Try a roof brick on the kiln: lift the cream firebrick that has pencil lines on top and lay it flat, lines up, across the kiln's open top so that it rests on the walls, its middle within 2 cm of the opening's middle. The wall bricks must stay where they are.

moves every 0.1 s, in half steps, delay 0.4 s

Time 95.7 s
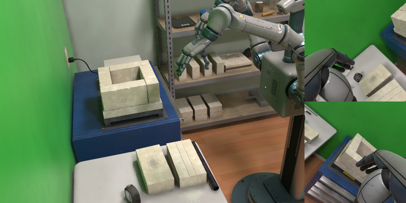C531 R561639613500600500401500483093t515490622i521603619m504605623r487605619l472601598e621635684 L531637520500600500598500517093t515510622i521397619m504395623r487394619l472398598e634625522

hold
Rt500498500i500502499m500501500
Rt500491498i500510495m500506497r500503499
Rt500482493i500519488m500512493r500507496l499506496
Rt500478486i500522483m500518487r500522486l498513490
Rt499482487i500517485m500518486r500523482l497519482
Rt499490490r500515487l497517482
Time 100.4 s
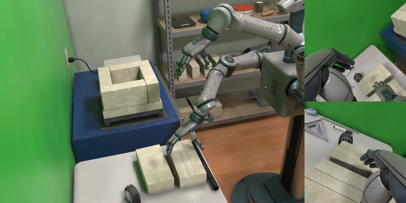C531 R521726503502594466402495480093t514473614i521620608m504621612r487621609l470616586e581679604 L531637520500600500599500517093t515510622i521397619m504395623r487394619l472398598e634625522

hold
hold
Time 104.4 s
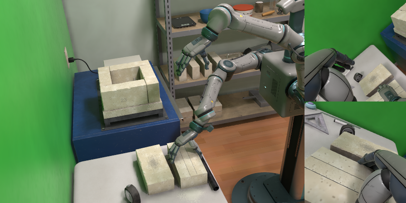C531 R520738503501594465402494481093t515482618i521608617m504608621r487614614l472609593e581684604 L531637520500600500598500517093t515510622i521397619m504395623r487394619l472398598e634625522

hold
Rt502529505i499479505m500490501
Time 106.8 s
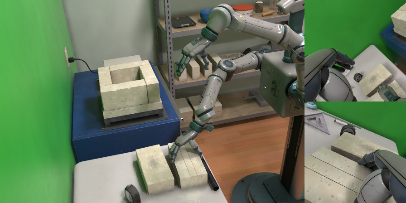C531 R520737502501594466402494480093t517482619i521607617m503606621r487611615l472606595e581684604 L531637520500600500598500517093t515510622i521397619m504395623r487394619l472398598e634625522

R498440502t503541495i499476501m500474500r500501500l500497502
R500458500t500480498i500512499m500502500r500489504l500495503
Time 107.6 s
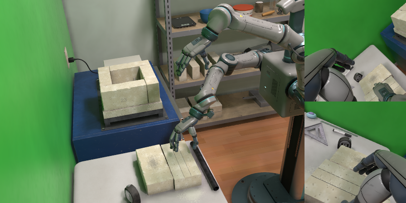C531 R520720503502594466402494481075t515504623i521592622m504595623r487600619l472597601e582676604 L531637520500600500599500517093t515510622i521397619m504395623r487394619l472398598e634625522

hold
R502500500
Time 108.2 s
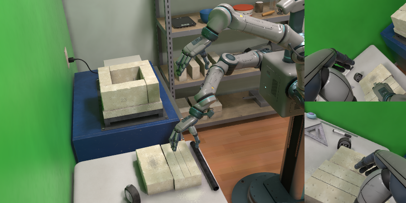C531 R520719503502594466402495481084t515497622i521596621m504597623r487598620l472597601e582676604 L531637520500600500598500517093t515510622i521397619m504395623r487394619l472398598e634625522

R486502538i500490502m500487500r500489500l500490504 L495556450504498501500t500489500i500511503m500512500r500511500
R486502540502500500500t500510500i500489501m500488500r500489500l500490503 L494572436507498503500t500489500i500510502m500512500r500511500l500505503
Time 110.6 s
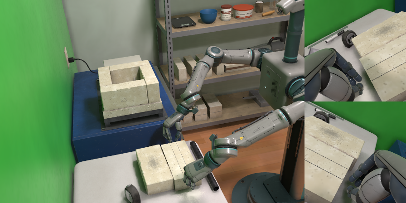C531 R508738537502596471403495477007t515537622i521559622m504559623r487560620l473561608e571678634 L524734469495597525598500522000t516458620i521446621m504444622r488442620l472440608e630660481

R503498485 L497500515
R503498487 L499498513
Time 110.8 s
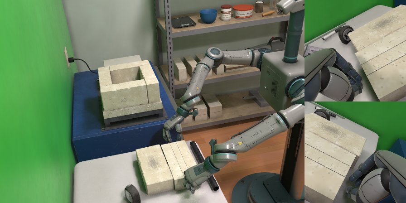C531 R508740536502596471403495477008t515536622i521559622m504559623r487560620l473561608e570679634 L524740469495597525598500522000t516456619i521445621m504445622r488442620l472440608e629662481

R504500491 L498498509
R504500491 L497498507
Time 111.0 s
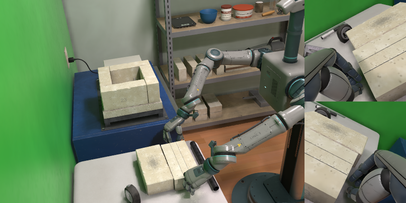C531 R509742535502596471403495478008t515536622i521559622m504559623r487560620l473561608e570680633 L524742470495597525597500522003t515461621i521443622m504443623r488442620l472440608e628663481

R507500494 L498498509
R508500498 L501498512
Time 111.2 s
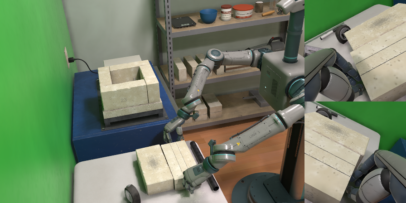C531 R509742534502596471403495478008t515536622i521559622m504559623r487560620l473561608e570680631 L524741472494597525598500522005t515462622i521442622m504443623r488442620l472440608e628662481

R509500504 L504498518
R510500510i501500500 L506498525
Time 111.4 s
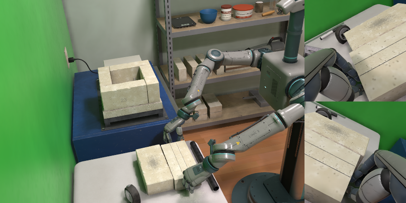C531 R509742534501596471403495478007t515536622i520558622m504559623r487560620l473561608e571680631 L523741472494597525597500523005t515462622i520443622m504443623r488442620l472440608e627662481

R512500516 L505500532
R514500517i502500500 L505500532i502500500
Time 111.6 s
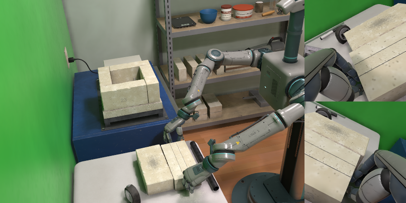C531 R509742534501596471403495478008t515536622i520559622m504559623r487560620l473561608e571680631 L523741472494597525597500523005t515462622i520443622m504443623r488442620l472440608e627661482

R516500517 L507500531i502499500
R516500515 L509500529
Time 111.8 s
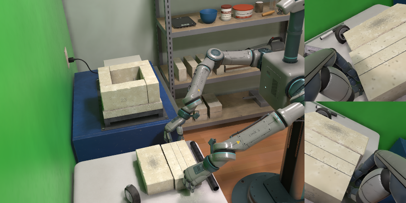C531 R509742535501596471403495478008t515536622i520560622m504559623r487560620l473561608e570680632 L524741473494597525597500523005t515462622i520442622m504443623r488442620l472440608e628661482

R512500510 L506500527
R509500504i501499500 L503500522
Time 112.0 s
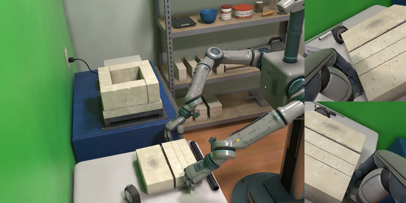C531 R510742538501596471402494479008t515536622i520560622m504559623r487560620l473561608e570679634 L525741476494597524597500523005t515462622i520443622m504443623r488442620l472440608e628659482

R508500498 L502500516
hold
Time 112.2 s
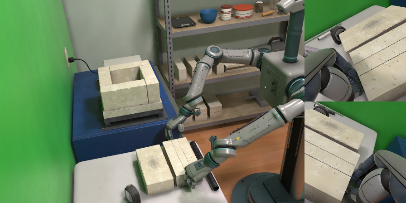C531 R511742540501596471402494479008t515536622i521560622m504559623r487560620l473561608e570678637 L526741478494597524597500523005t515462622i521443622m504443623r488442620l472440608e629658483

Li502499500
hold
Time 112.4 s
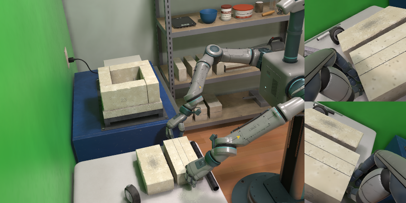C531 R512742542501596471402494479008t515536622i521559622m504559623r487560620l473561608e570678639 L527741480494597524597500523005t515462622i521443622m504443623r488442620l472440608e629656484

R505500495 L498500509
R504500501 L501500504
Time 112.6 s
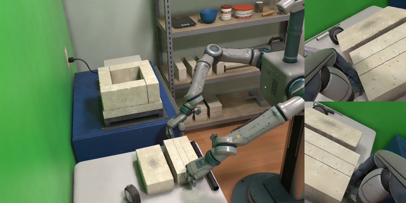C531 R512742542501596471402495479008t515536622i521559622m504559623r487560620l473561608e570677640 L527741480494597524597500523005t515462622i521442622m504443623r488442620l472440608e629656484

R502498508i501501500 L501498496
R501492512i501500500 L502490489
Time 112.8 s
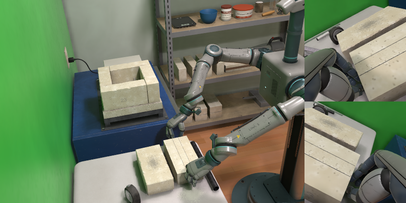C531 R512742542501596471402495479008t515536622i521559622m504559623r487560620l473561608e570677640 L527741480494597524597500523005t515462622i521442622m504443623r488442620l472440608e629656484

R497482515 L503480485
R497462513i499500500 L503462487i499500500e519496494
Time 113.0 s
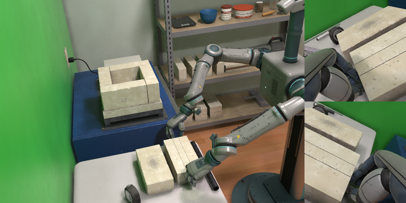C531 R512742542501596471403495478008t515536622i521559622m504559623r487560620l473561608e570677640 L527741480494597524597500523005t515462622i521443622m504443623r488442620l472440608e629656484

R498446509 L505448493e520488498
R500442502 L502442500e515480505
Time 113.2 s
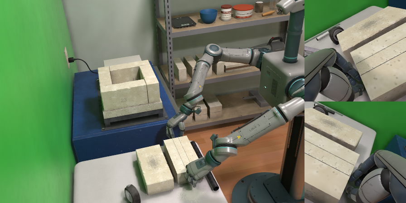C531 R512741543501596471403495478008t515536622i522559622m504559623r487560620l473561608e570677641 L527741480494597525597500522005t515462622i523442622m504443623r488442620l472440608e629656483

R502448498 L499450504e508480508
R500470498 L498472502e504488507
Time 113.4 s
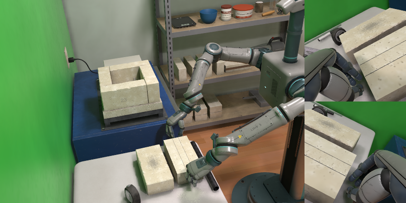C531 R512740545502596470403495478008t515536622i522559622m504559623r487560620l473561608e570676643 L527739478494597525597500522005t515462622i523442622m504443623r488442620l472440608e630656483

L500492500i499500500
R500500498
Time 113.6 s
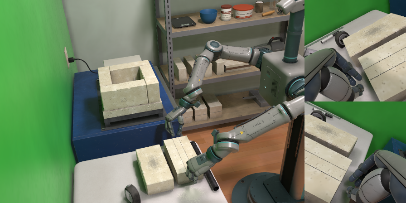C531 R512733546501596470403495478008t515536622i521559622m504559623r487560620l473561608e571674644 L528732477494597525597500522005t515462622i522442622m504443623r488442620l472440608e633655482

hold
hold
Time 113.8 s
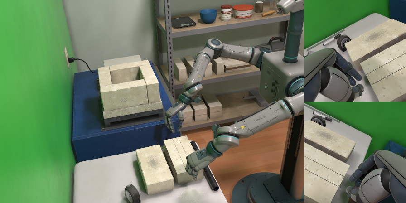C531 R512728545501596470403495478008t515536622i521559622m504559623r487560620l473561608e572671645 L527728478494597525597500522005t515462622i522442622m504443623r488442620l472440608e634653483

hold
R504496483t500487500i500513501m500513500r500508499l499512500 L506490490
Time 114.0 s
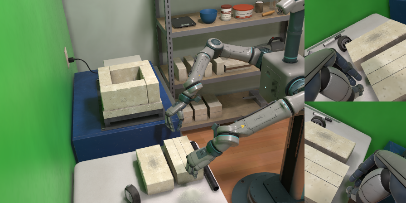C531 R512727545502596471403495478008t515536622i521559622m504559623r487560620l473561608e572671644 L527727478494597525597500522005t515462622i521442622m504443623r488442620l472440608e634652484

R506492464t500475500i500525501m500520500r500522500l498522498 L513480483
R509488449502500502500t500466500i500532499m500534500r500533500l499529495 L519474477
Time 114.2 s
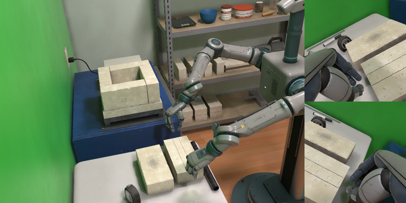C531 R512727545502596471403495478008t515536622i521559622m504559623r487560620l473561608e572671644 L527727478494597525597500522005t515462622i521442622m504443623r488442620l472440608e634652484

R512488442t500463499i500534495m500537499r500539498l499530490 L521474475
R511490438502502502500t500467495i500536487m500539491r500536492l499530484 L521472475
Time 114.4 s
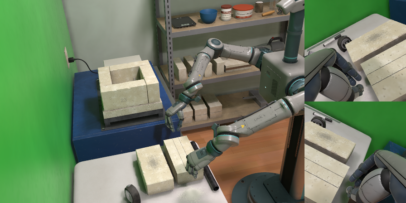C531 R512727545502596471403495478009t515536622i521560622m504559623r487560620l473562608e572671644 L528727478495597525598500522005t515462622i521442622m504443623r488442620l472440608e634652484

R510494436504502501500t497473492i500525488m500525491r500525491l500521487 L521472475
R510500436t497483493i500514491m500515492l501511491 L523472474
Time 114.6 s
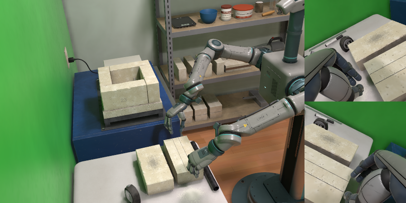C531 R513726540502596471403495478041t515520623i521577623m504574623r487574620l471577607e572670641 L529724476494597525597500522005t515462622i521442622m504443623r488442620l472440608e636652483

R511504438502500502500r500507496l501505495 L523470474
R509506439502500502500t502497498l500504497 L521470475
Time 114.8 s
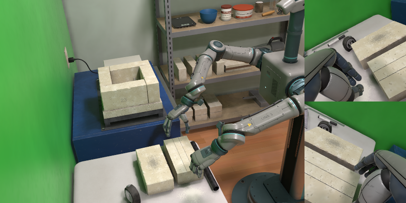C531 R514725535501596472403495477076t515502623i521593622m504593623r487593620l471592603e572670635 L531722473494597525597500522005t515462622i521442622m504443623r488442620l472440608e639652482

R509508441502500502500 L521472475
R509510449 L519476477
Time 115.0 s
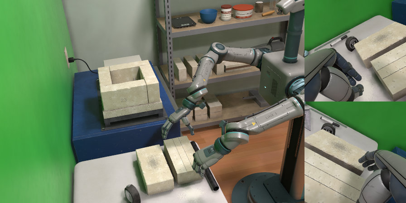C531 R515724527501596473403495478093t514479618i521616612m504617616r487616613l471611592e574670627 L534718470494597525597500522005t515462622i521442622m504443623r488442620l472440608e641651482

R507510459 L516480480
R503504479 L508488490
